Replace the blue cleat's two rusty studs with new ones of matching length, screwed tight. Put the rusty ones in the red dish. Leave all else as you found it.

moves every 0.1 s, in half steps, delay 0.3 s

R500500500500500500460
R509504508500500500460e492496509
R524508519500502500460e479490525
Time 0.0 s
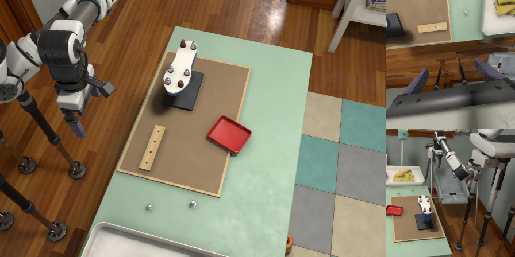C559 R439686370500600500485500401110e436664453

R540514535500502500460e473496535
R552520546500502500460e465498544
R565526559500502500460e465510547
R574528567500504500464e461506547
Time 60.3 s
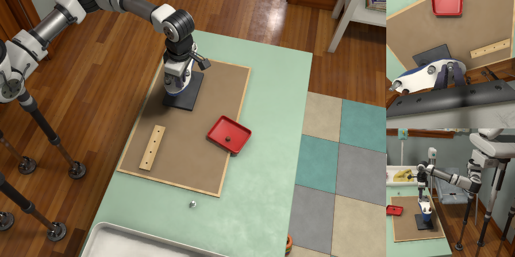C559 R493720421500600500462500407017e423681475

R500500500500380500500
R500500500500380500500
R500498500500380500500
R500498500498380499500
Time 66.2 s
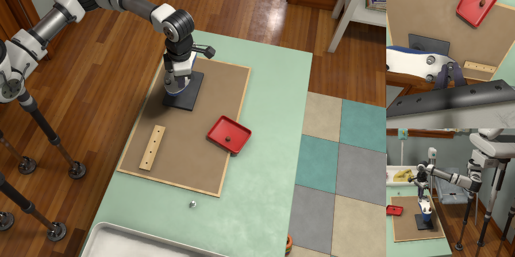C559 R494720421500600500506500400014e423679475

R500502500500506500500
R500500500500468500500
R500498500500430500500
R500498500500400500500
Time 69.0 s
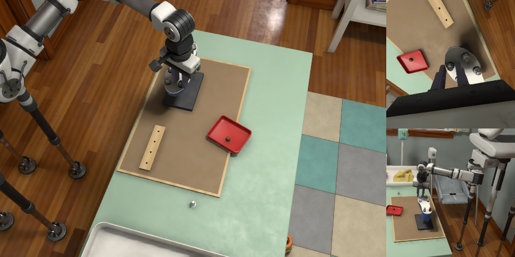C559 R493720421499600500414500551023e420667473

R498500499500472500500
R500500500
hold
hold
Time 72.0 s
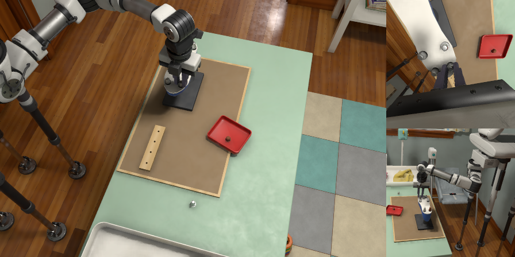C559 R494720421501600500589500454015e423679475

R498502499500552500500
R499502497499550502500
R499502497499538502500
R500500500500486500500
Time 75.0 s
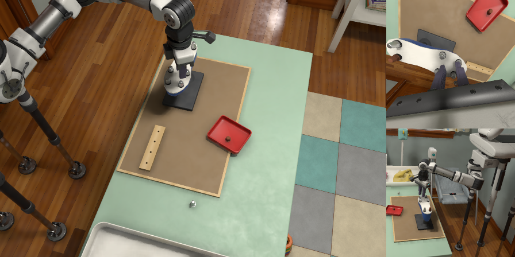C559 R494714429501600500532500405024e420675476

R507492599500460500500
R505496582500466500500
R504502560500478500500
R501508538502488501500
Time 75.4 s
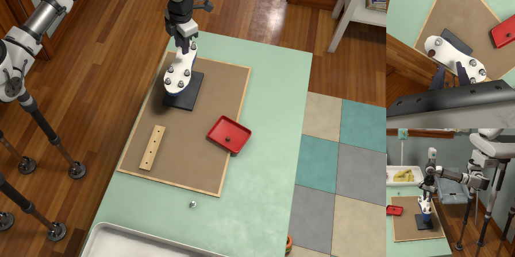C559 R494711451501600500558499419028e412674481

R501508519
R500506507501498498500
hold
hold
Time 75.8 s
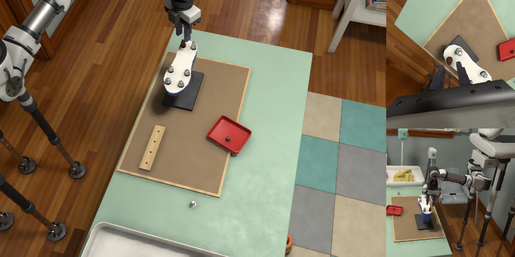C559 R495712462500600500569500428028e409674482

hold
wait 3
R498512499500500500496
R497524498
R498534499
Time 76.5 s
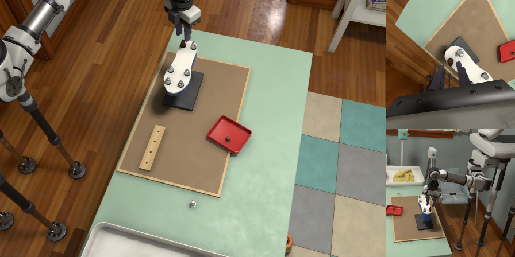C559 R495712463501600500570499428028e409675483

R499532502500498500500
R501526503
R502516501
R500508500
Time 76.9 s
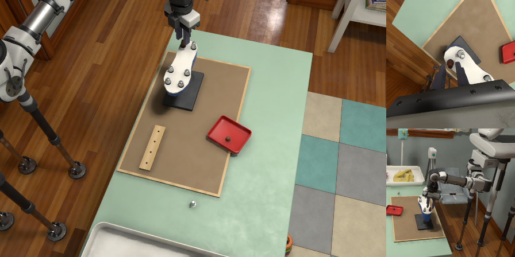C559 R495717462501600500570499428024e408676484

hold
hold
R500500500500500500476
hold
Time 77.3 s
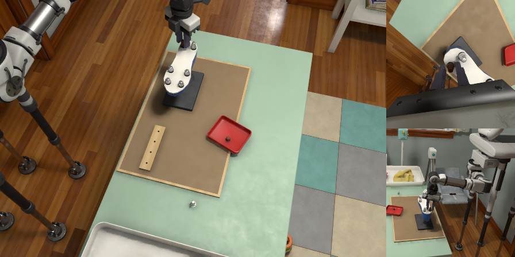C559 R495720463501600500570499429024e408678484

hold
hold
hold
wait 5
R500500500499484502500
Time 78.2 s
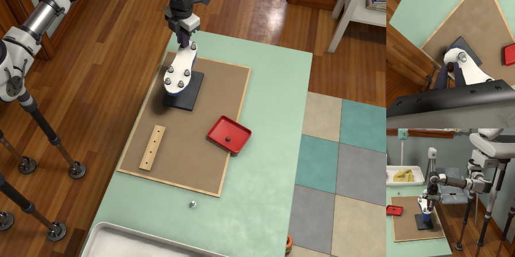C559 R495720462501600500570499429015e408678484

R500500500499464502500
R499500502500430500500
R499500502502400501500
R499500502502384501500
R498500499500380500500
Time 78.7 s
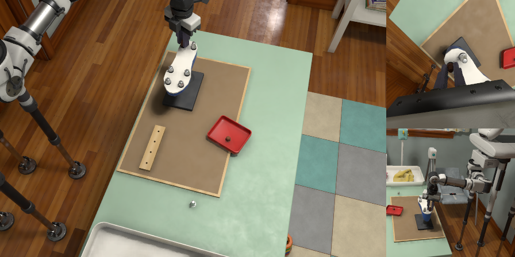C559 R495720462501600500577499437015e408678484

R498500499500380500500e494472494
R497500501500380500500
R497500501500380500500
R499500502500380500500
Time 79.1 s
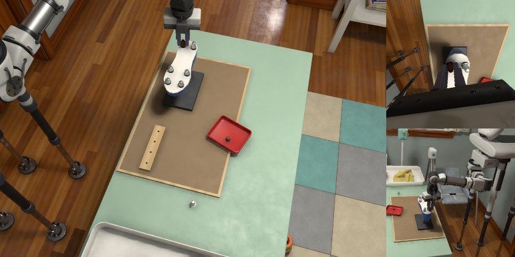C559 R494720463501600500600499506015e407675484

R500500500499380502500
R500500500501380503500
R500500500502380501500e501498498
R500500500500380500500
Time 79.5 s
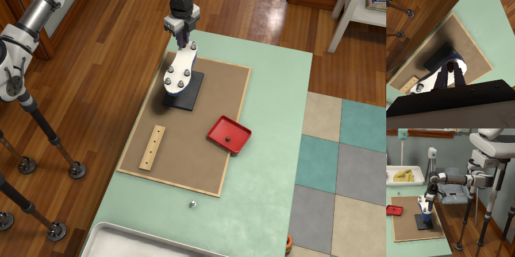C559 R494720462500600501563499578015e406669482

R500500500500380500500e500500500
R500500500500380500500e502504501
R500500500500380500500
R500500500500380500500e498496499
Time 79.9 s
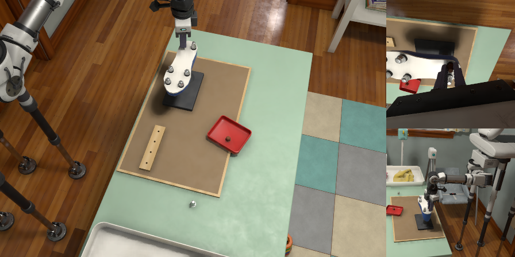C559 R494720462499600500485500599015e406667482

R500500500500380500500e502504501
R500500500500380500500
R500500500500380500500e498494499
R500500500500384500500e501506503
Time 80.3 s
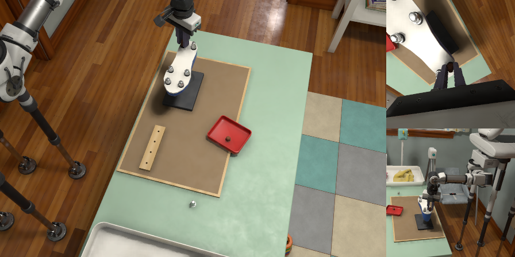C559 R494720462499600500416500555015e406667481

R500500500500410500500
R500500500500442500515
R500500500500470500508
R500500500500492500500
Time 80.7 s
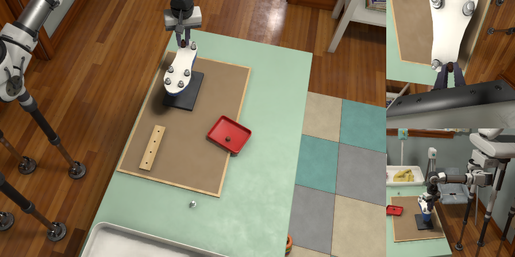C559 R495720462500600499403499476015e406667481

R500500500500532500500
R500500500500570500500
R500500500500600500500
R500500500500614500500
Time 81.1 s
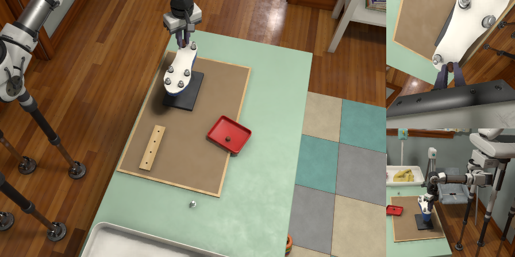C559 R495720462500600499413499450019e406667481

R498500499500618500500
R498500499500620500500
R500500500500620500500
R500500500500620500500
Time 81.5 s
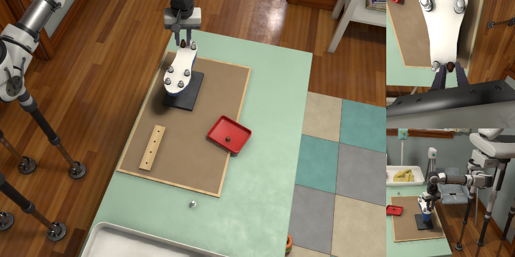C559 R494720462499600499400499509023e407670482

R502500501500620500500
R499500502500620500500
R500500500498620499500
R500500500500620500500
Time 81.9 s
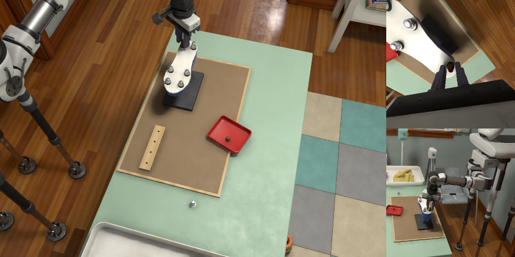C559 R494720462499600500440499580023e408674483

R500500500500620500500
R500500500500620500500
R500502500500620500500e497498501
R500500500500620500500
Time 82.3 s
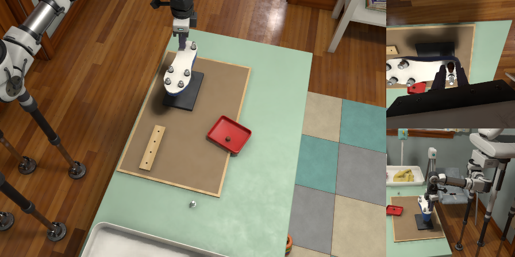C559 R494720462499600500519500598023e408678484

R500498500500620500500
R500500500500620500500
R502502501500620500500
R500500500500618500500e498490499
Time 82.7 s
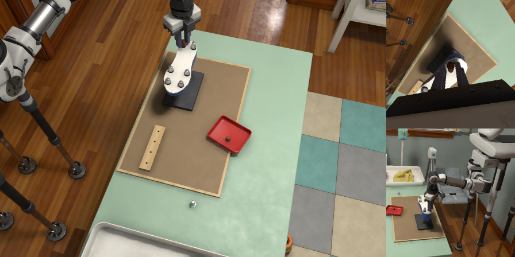C559 R494720462500600501585499552023e408678484

R501500498500618500500
R500500500500620500500e498494499
R500502500500622500500
R501500503500618500500
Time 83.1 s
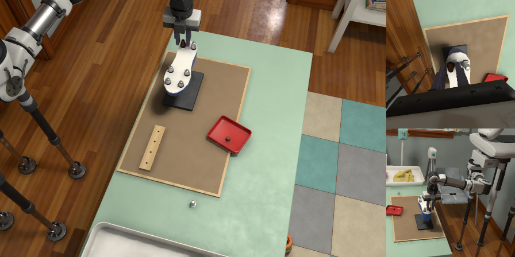C559 R495720462501600500596499472023e409680485

R499500502500610500500
R500500500502594501477
R501500498500560500500
R501500498500528500500
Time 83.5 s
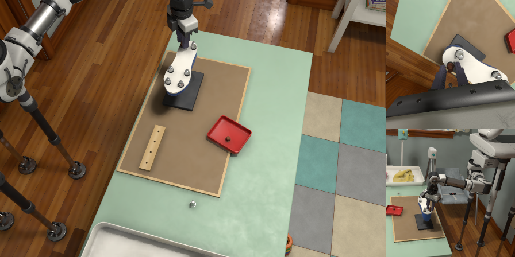C559 R495720462501600499544499410023e408680485

hold
hold
hold
hold
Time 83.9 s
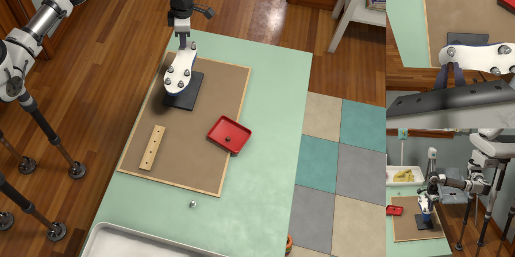C559 R495720462501600499500499400015e409682485

hold
R500500500500464500500
R500500500500426500500
R498500499500398500500
R498500499500388500500
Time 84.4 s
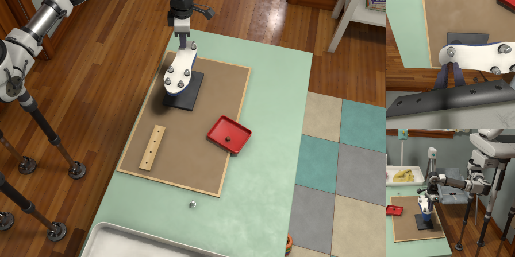C559 R495720462501600499500499400015e409682485

R498500499500382500500
R500500500500380500500
R500500500500380500500
R500500500499380502500
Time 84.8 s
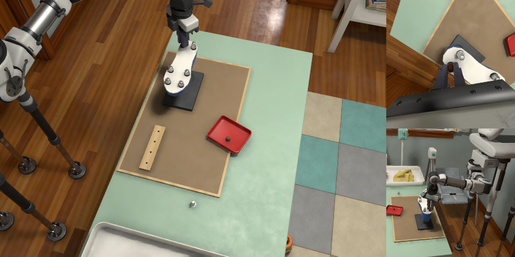C559 R495720462501600500565499424015e408680485

R500500500500380500500
R500500500500380500500
R501500498500380500500
R501500498500380500500
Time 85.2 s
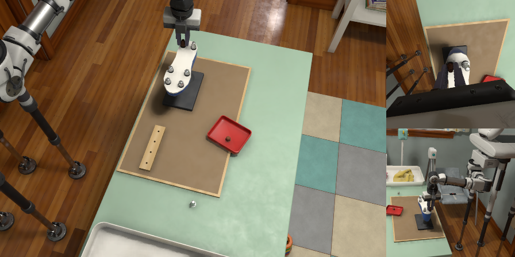C559 R494720463500600501600500498015e408676484

R500500500500380500500
R502500501500380500500
R502500501500380500500
R502500501500380500500
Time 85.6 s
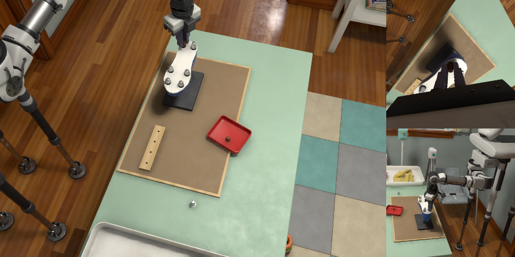C559 R494720462500600501569499573015e407672483

R502500501501380498500
R502500501501380498500e498494499
R500500500500380500500e499502502
R500500500500380500500e499502502
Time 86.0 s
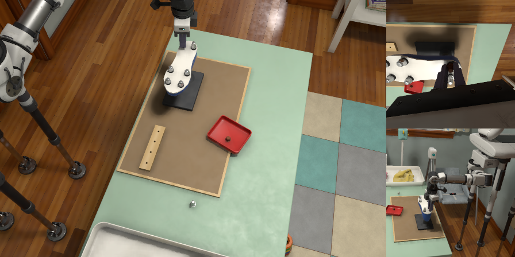C559 R494720462499600500493500600015e407668481

R500500500500380500500e501506503
R500500500500380500500
R500498500500380500500e498494499
R500498500502382501500e500502500
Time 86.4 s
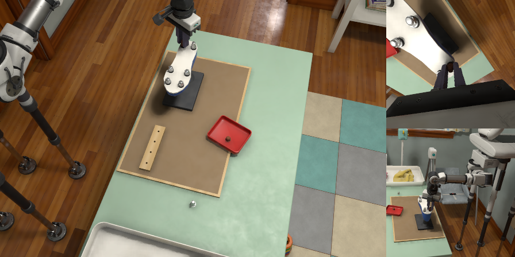C559 R494720462499600500421500562015e406667481

R500498500500392500500
R500498500500406500515
R499498502500440500508
R499498502500478500500
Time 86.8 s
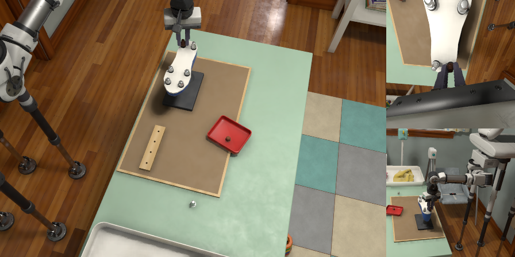C559 R495720462500600499401499484015e406667481

R500498500500528500500
R501500498500570500500
R501502498500600500500
R500502500502614501500
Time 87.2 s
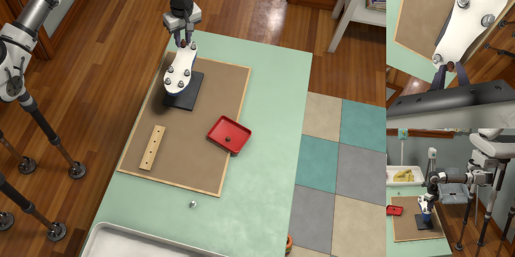C559 R495719462500600499412500453025e406666481

R500500500500618500500
R500500500500620500500
R499500502500620500500
R500500500500620500500
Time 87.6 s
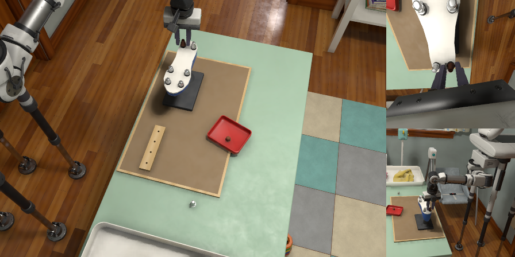C559 R494719462499600500402500520023e407669482

R500500500500620500500
R500500500500620500500
R499502502500620500500
R500500500500620500500
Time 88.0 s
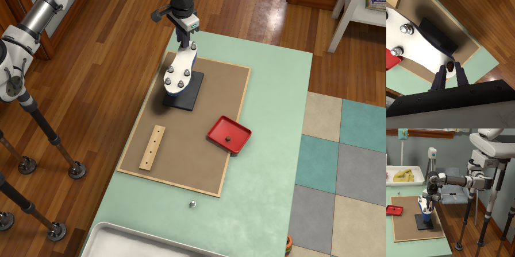C559 R494719462499600500449500586023e407673483

R500502500500620500500
R500500500500620500500
R500500500500620500500
R500500500500620500500e500498500
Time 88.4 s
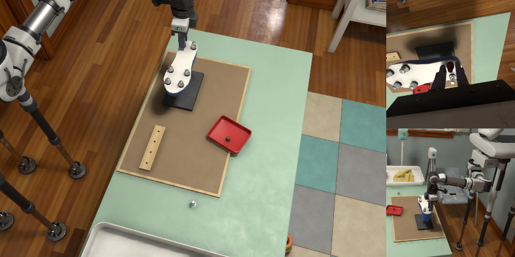C559 R494720462499600501529500596023e408677484

R500500500500620500500
R499500502500620500500
R500502500500620500500
R502500501500620500500e500502500
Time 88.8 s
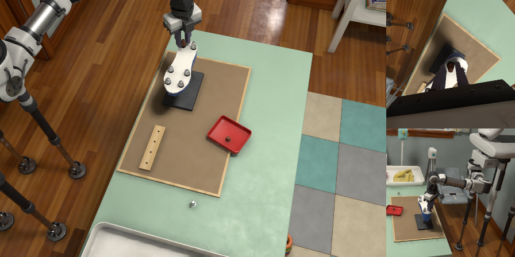C559 R494720463500600501591500542023e409679484

R500500500500620500500e497484498
R500500500500618500500
R500500500500618500500
R501500498500618500500
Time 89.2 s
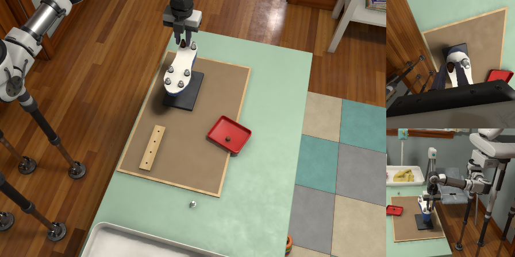C559 R495720463501600500592499461023e409680484

R501498498500610500500
R500498500500596500477
R500500500500562500500
R500500500500528500500
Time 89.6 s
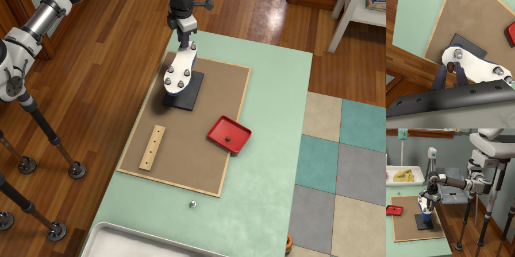C559 R495720462501600500535499406023e409680485

hold
hold
hold
hold
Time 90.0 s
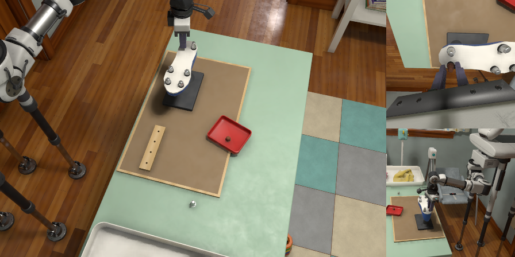C559 R495719462501600499498499400019e409682485

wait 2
R500500500500464500500
R500500500500426500500
R500500500500398500500
R500500500500388500500
R499500502500382500500
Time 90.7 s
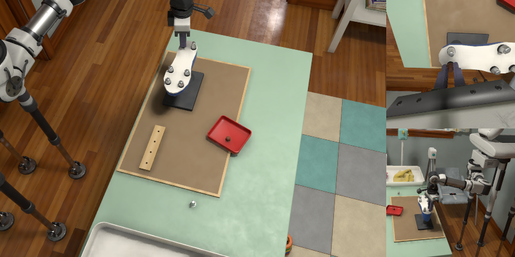C559 R495719462501600499506499400014e409681485

R499500502500380500500
R499500502500380500500
R500500500500380500500
R500500500500380500500
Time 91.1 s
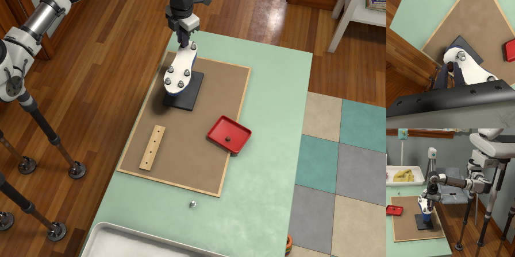C559 R495719462501600500573499431014e408679484

R500500500500380500500
R500500500499380502500
R499500502500380500500
R499500502500380500500
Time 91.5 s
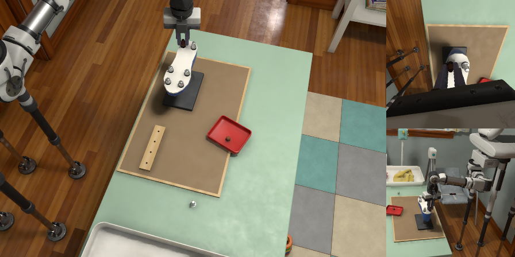C559 R494719463501600501600499507014e407675484

R499500502500380500500
R499500502500380500500
R499500502500380500500
R499500502500380500500e500488496
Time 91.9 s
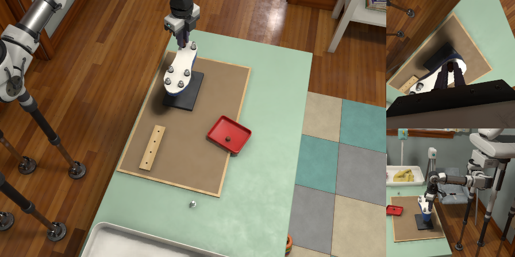C559 R494719462500600501562499579014e407671483

R499500502499380502500e501496498
R500500500500380500500e501496498
R500500500500380500500e501506503
R500500500500380500500
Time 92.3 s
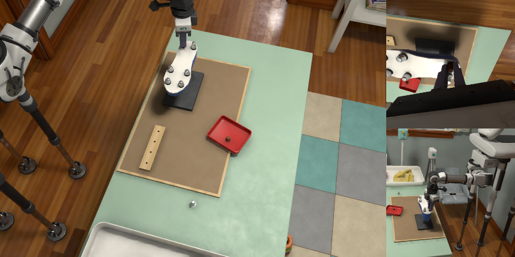C559 R494719462500600500483500599014e406667481

R500500500500380500500e501496498
R499500502500380500500e500500500
R499500502500382500500
R499500502500390500500e499492497
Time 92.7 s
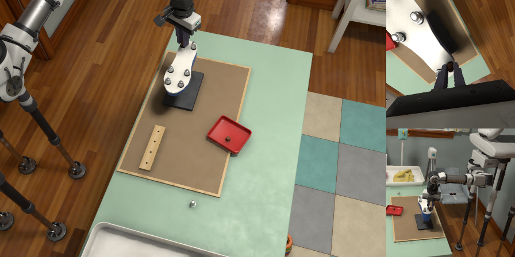C559 R494719462499600499416500554014e406667482

R499500502502404501514e503508502
R499500502500438500509
R499500502500478500500
R499500502500530500500
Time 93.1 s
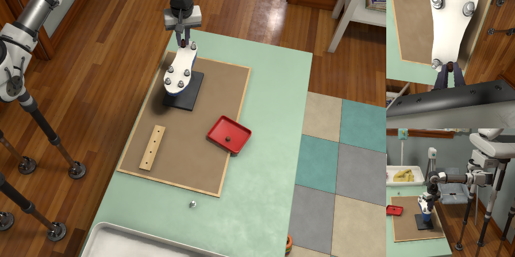C559 R495719462500600499403500476014e406666481

R499500502500570500500
R501500498500600500500
R501500498500614500500
R501500498500620500500e509526505
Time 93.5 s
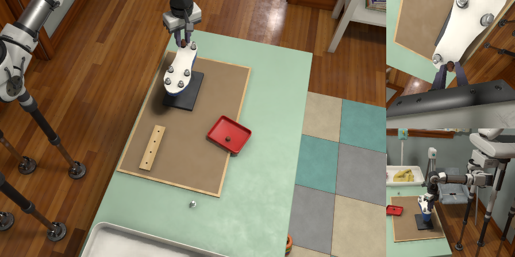C559 R494719462500600499410500457023e406668482

R500502500500620500500
R500500500500620500500
R500500500500620500500
R500498500500620500500
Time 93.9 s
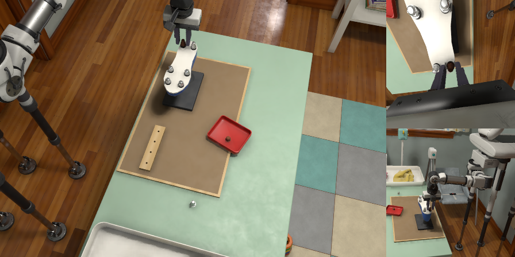C559 R494719462499600499405500530023e407672483

R500500500500620500500
R500500500500620500500
R500500500501620498500
R500500500500620500500e500500500
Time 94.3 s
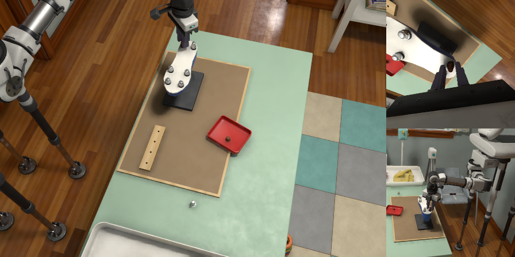C559 R494719462499600500458500591023e408676484

R497500501500618500500e495494501
R499498502500618500500
R500500500500620500500
R501500498500620500500
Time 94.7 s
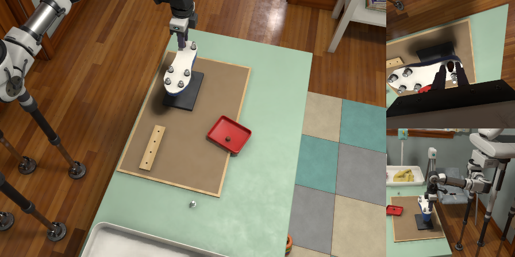C559 R494719462500600501539499592023e409679484

R500500500500620500500e498494499
R499500502500620500500e497486498
R501500503500620500500
R501500498500620500500
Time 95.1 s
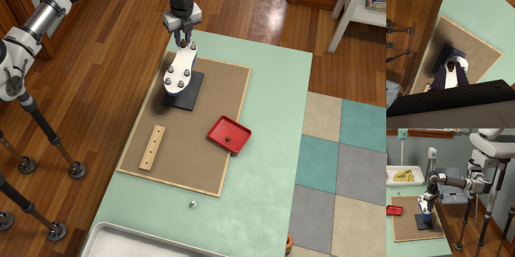C559 R494719462500600501594499533023e409680484

R501500498500620500500
R500500500500620500500e500496500
R500500500500618500500e497484498
R500500500500610500500
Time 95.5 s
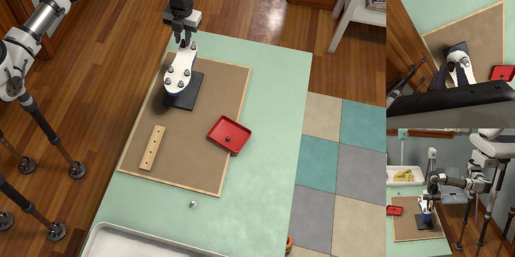C559 R495719463501600500588499452023e408679484

R500502500500596500477
R502502501500560500500
R500500500500528500500
hold
